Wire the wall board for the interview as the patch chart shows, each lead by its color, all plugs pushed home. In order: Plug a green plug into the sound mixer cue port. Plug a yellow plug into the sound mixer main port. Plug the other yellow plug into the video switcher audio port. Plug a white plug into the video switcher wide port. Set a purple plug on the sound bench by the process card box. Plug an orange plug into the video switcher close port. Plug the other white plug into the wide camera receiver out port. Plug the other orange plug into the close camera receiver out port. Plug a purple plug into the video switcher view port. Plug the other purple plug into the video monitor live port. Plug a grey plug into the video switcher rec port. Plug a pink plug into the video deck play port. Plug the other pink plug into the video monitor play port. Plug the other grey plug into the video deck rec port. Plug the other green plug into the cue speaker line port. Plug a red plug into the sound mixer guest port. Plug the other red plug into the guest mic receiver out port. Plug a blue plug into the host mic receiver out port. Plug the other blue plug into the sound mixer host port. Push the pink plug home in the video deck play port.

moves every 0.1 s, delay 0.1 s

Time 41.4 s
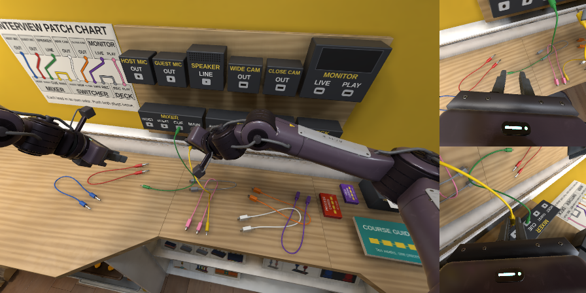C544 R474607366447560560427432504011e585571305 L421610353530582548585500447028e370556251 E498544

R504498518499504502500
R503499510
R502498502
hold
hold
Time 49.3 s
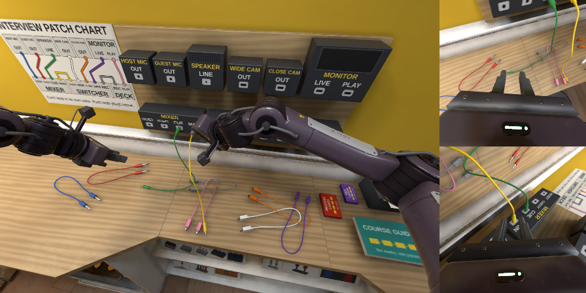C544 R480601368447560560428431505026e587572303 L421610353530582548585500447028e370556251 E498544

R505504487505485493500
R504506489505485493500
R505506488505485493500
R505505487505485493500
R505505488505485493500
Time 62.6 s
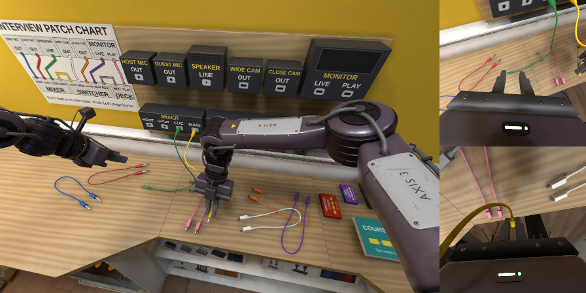C544 R491646325487592462595500467011e557552313 L421611353530582548585500447028e370556251 E498544

R505490503499516502500
R505491504499516502500
R505491504499517502500
R505491504499517502500
R506491504499517502500
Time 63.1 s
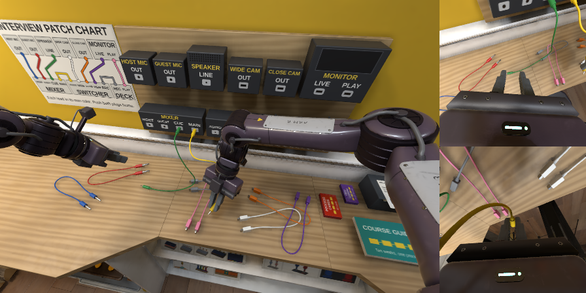C544 R493641327472590467579502439011e571554311 L421611353530582548585500447028e370556251 E498544

R506491505499517502500
R506491505499517502500
R505491505499516502500
R505492505499516502500
R505491505499517502500
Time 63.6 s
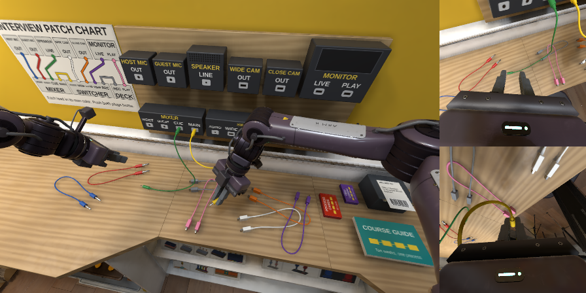C544 R496637330459588476556503417011e584557307 L421611353530582548585500447028e370556251 E498544

R506491505499517502500
R507491505499517502500
R507492506499517502500
R506492506499516502500
R506492505499516502500e512500493
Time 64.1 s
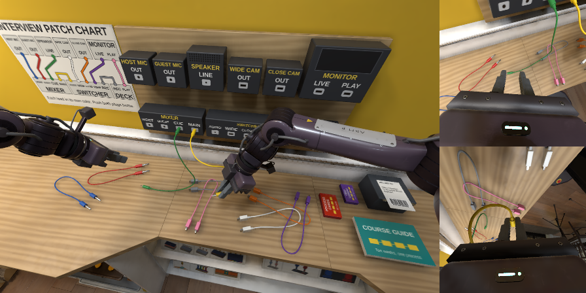C544 R499632334451586489525502403011e594560302 L421611353530582548585500447028e370556251 E498544

R506491505499517502500
R506491505499517502500
R506491505499517502500
R505491506498516503500
R504492507498516503500
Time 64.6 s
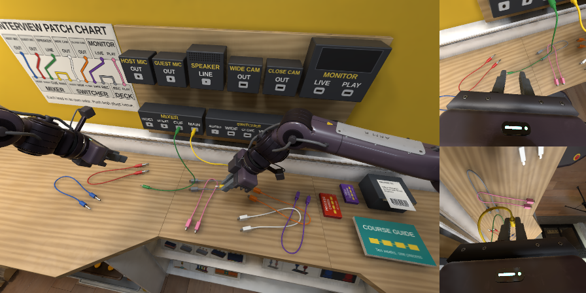C544 R501627338446584504493500400011e602560297 L421610353530582548585500447028e370556251 E498544

R501493507497516505500
R498492506495515507500
R496492506495514507500
R496493506495514507500
R496493506495514508500
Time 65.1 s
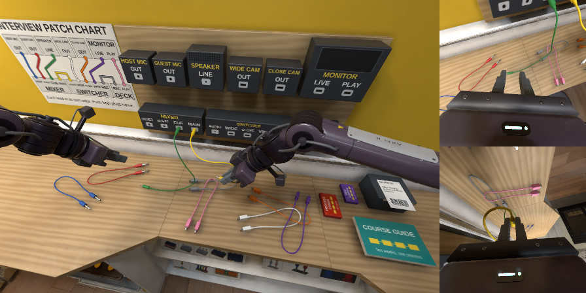C544 R500623342440579514465490407011e605562293 L421610353530582548585500447028e370556251 E498544

R496493507495514508500
R496492507494514508500e502503498
R495492506494514508500
R495492506495514508500
R496492507495514508500
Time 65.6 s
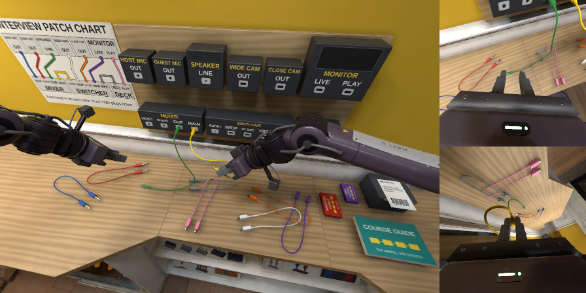C544 R498619346434572523444474421011e607564291 L420610353530582548585500447028e370556251 E498544

R497492507495514508500
R497492507495514508500
R497493507495514507500
R497493507495514507500
R496493507495515508500
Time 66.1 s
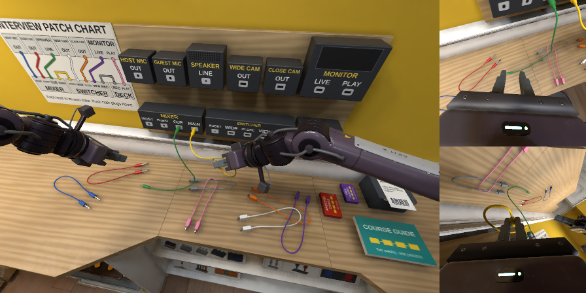C544 R495615351432565534430457442011e608568289 L420610353530582548585500447028e370556251 E498544

R496493507495515508500
R497493507495514508500
R497493506494514508500e496502502
R497492506494514508500
R497492507495514508500
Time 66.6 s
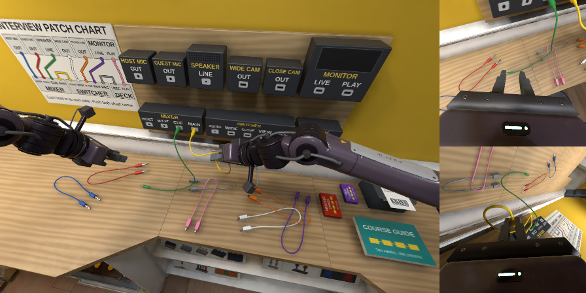C544 R493612355434559546425441469011e607571289 L421610353530582548585500447028e370557251 E498544

R498493507495514507500
R498493507495514507500
R498492507495514508500
R498493508495514508500
R500494512495514507500
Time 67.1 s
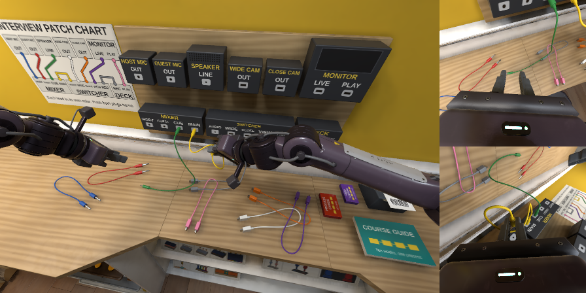C544 R491609359440556557430429495011e604574291 L421611353530582548585500447028e370556251 E498544

R501494517495513507500e490501509
R503496519497508504500
R503498518499504502500
R503498510
R502499502
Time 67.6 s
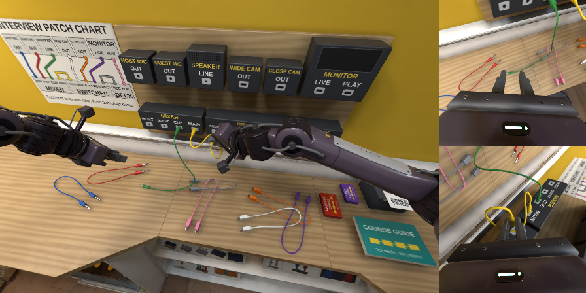C544 R492606369445555563437423511011e600574294 L421610353530582548585500447028e370556251 E498544

hold
hold
hold
R501499500
R501499502
R501499503
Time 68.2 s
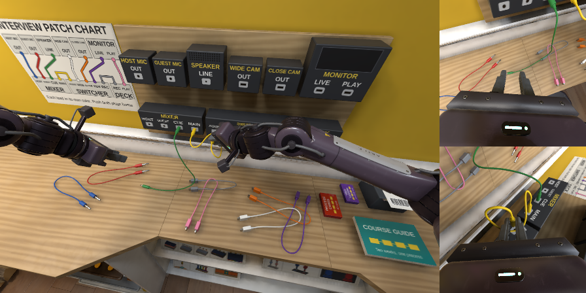C544 R492606369445554563437423511011e600574294 L421610353530582548585500447028e370556251 E498544

R501499503
R501499503
R501499503
R502499503
R502499503
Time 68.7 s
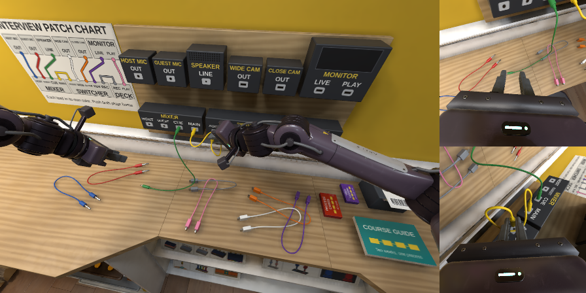C544 R492606372445554563437423511011e599574295 L421610353530582548585500447028e370556251 E498544

R502499502
R502499501
R502499501
hold
R502499502500500500500
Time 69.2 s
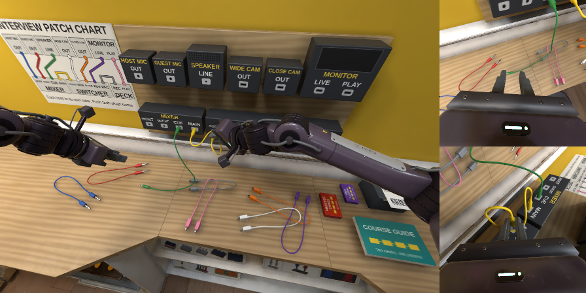C544 R492606373445554563437423511011e599574295 L421610353530582548585500447028e370556251 E498544

hold
R501499499
hold
hold
hold
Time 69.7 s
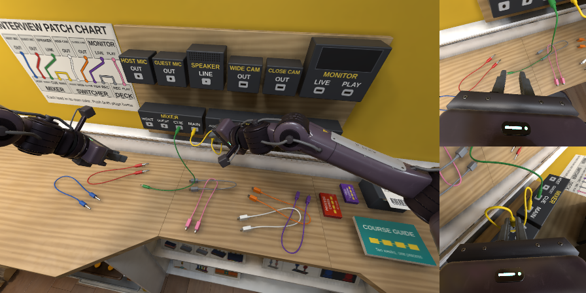C544 R492606373445555563437423511011e599574295 L421610353530582548585500447028e370556251 E498544

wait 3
R502499499
hold
hold
R502499500
R502499502
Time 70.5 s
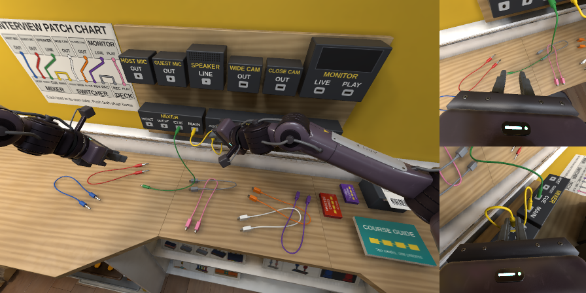C544 R492606373445555563437423511011e599574295 L421610353530582548585500447028e370556251 E498544

hold
R502499503
R502500503
R502500502
R502500502
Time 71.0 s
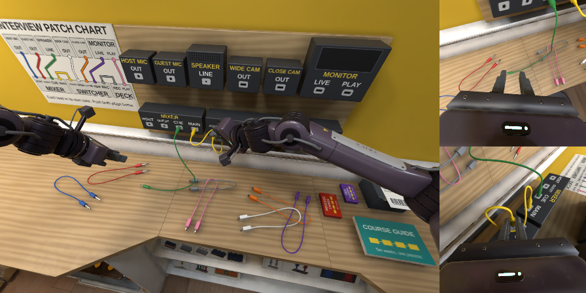C544 R492606374444554563437423510011e599574296 L421610353530582548585500447028e370556251 E498544

hold
R501500502
hold
hold
hold
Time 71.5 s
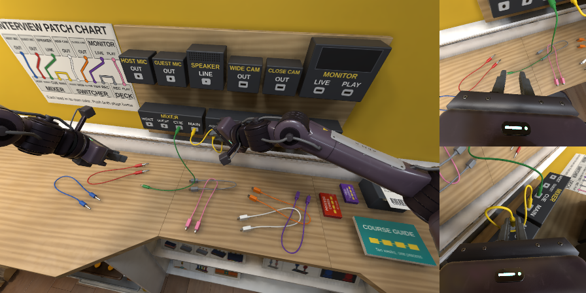C544 R492606375445555563437423510011e599574296 L421610353530582548585500447028e370556251 E498544

R502500501
R502500502
R502500503
R502500504
R502500504
R502500505
hold
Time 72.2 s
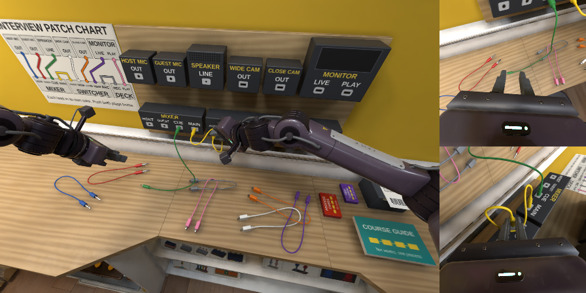C544 R493606376444555563436423510011e598574296 L421610353530582549585500447028e370556252 E498544

R502500505
R502500506
R502500507
R502500507
R502500507
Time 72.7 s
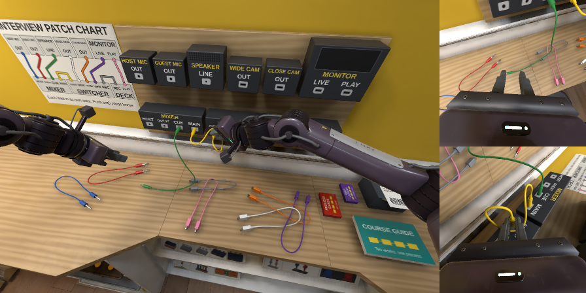C544 R493606377444555562436424510011e598574297 L420610354530582549585500447028e370556252 E498544

R502500506
R502500506
R502500507
R503500508
hold
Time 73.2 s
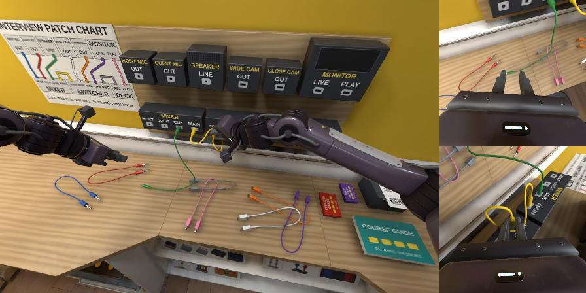C544 R493606377444555562436424510011e598574297 L420610354530582549585500447028e370556253 E498544

hold
R502500507
R502500505
R502500503
R501500502
R501500500
R501500499
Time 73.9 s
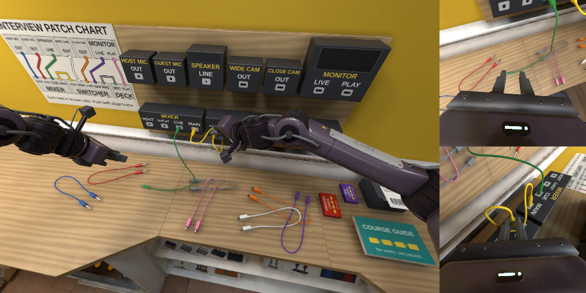C544 R493606377444555563436424510011e598574296 L421610354530582548585500447028e370556252 E498544

hold
hold
R501500499500500500514
R501500499500500500510
hold
hold
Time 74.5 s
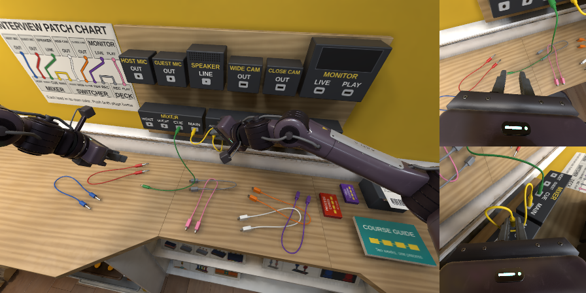C544 R493606376445554563437423510011e598575296 L421610353530582548585500447028e370556251 E498544

hold
hold
hold
hold
hold
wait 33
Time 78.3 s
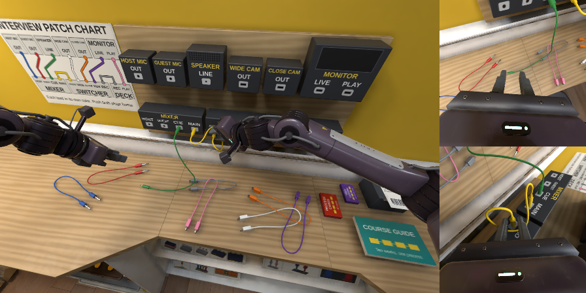C544 R493606376445555563436424511021e598575296 L421610353530582548585500447028e370556251 E498544

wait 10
R502497496
R505495493
R508492490
R510490489
R511489488
R511489487
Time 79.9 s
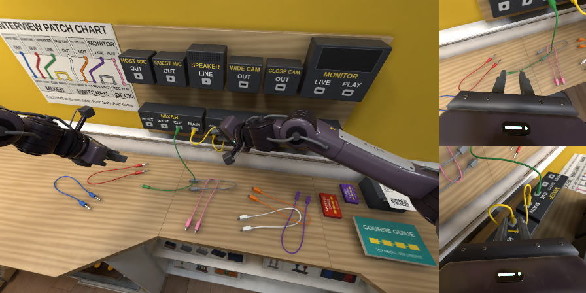C544 R495603372445555563436423510021e601573294 L421610353530582548585500447028e370556251 E498544

R510490486
R509490487e508492495
R507491490
R506494493
R504497496
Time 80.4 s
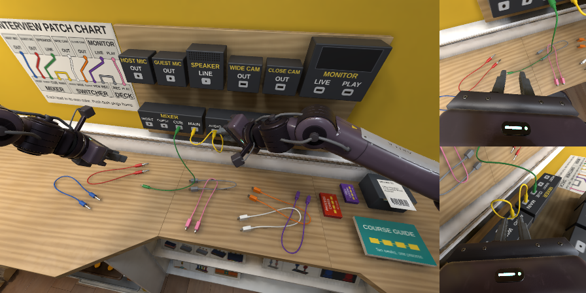C544 R500598366445554563437423510021e607570290 L420610353530582548585500447028e370556251 E498544

hold
hold
R501501497501498499500
R502504495503495497500
R504507493504492494500
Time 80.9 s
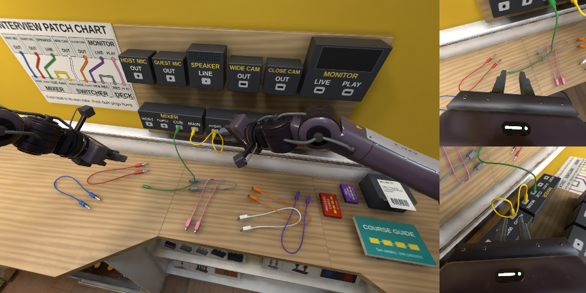C544 R501598365444555563436424509021e608570289 L421610353530582548585500447028e370556251 E498544

R505509491505489493500
R505510489505488493500
R505511489505488492504
R505510489505488492500
R505510489505488493500
